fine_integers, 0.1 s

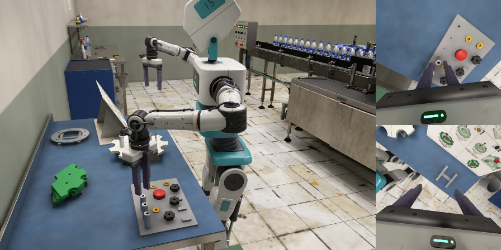R 360 -380 259, 0 0 -100, 66 -75 0, 108. L 393 478 100, 0 0 -100, -63 -78 -1, 34. Base. Camera 324 1375 699, -9 -92 -37, -100 10 1
35971,-37954,25864,29411,10990,-6,10802,39276,47796,10021,-29550,10508,-8,3370,0,0,0

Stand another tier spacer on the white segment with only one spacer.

35973,-37956,25863,29411,10989,-2,10802,39280,47740,9528,-29552,10506,-12,3370,-15,0,2
